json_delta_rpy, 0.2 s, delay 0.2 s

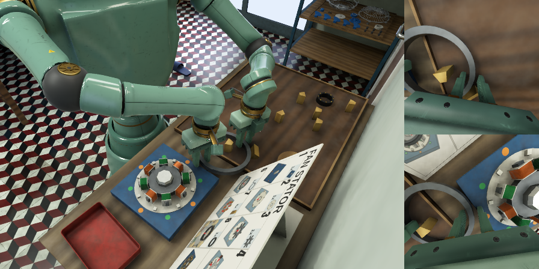R 466 71 858, 3 -9 -100, 5 -100 9, 27. L 459 224 847, 3 -8 -100, -4 100 -8, 27. Base. Camera 863 -155 1491, -57 33 -75, 48 88 1

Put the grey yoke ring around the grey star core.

{"right": {"position": {"x": -0.8, "y": -0.6, "z": -0.9}, "rotation": {"roll": 0.4, "pitch": -0.1, "yaw": 0.0}, "grip": 0.17}, "left": {"position": {"x": -0.4, "y": 0.5, "z": -0.6}, "grip": 0.17}}
